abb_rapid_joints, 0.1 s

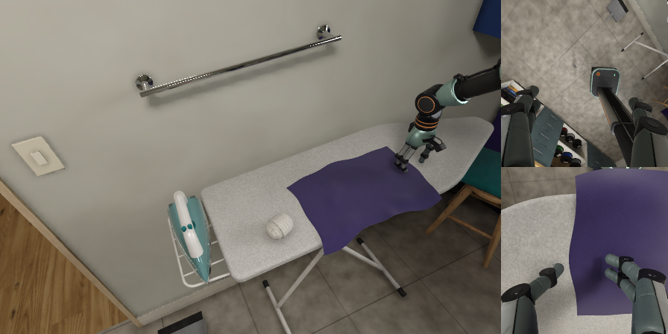R joints -36 69 65 90 -50 -76, 218 -685 919, 0 1 -100, 71 70 1, 61, tips 0 -39 145, 12 38 147, -12 38 147. L joints 12 121 139 -60 76 -48, 314 325 1340, 0 0 -100, 0 -100 0, 126, tips 0 75 145, 12 -74 147, -12 -74 147. Torso joints 919. Camera 352 158 1635, 36 -64 -68, -92 -39 -11
T_ROB_R: MoveAbsJ [-35.8,69.4,65.1,89.7,-50.0,-76.3], vmax, fine, tool0;
T_ROB_R: g_MoveTo 60.7;
T_ROB_R: Set_thumb [0.0,-39.4,145.4];
T_ROB_R: Set_index [11.5,38.3,146.7];
T_ROB_R: Set_middle [-11.5,38.4,146.8];
T_ROB_L: MoveAbsJ [12.2,121.0,138.8,-59.6,76.3,-48.3], vmax, fine, tool0;
T_ROB_L: g_MoveTo 126.1;
T_ROB_L: Set_thumb [0.0,75.1,145.4];
T_ROB_L: Set_index [11.5,-74.1,146.5];
T_ROB_L: Set_middle [-11.5,-74.1,146.5];
Set_torso [918.5];

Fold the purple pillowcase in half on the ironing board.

T_ROB_R: MoveAbsJ [-35.0,68.6,64.4,89.3,-50.0,-77.1], vmax, fine, tool0;
T_ROB_R: g_MoveTo 60.6;
T_ROB_R: Set_thumb [0.0,-39.1,145.5];
T_ROB_R: Set_index [11.5,37.9,146.7];
T_ROB_R: Set_middle [-11.5,38.1,146.8];
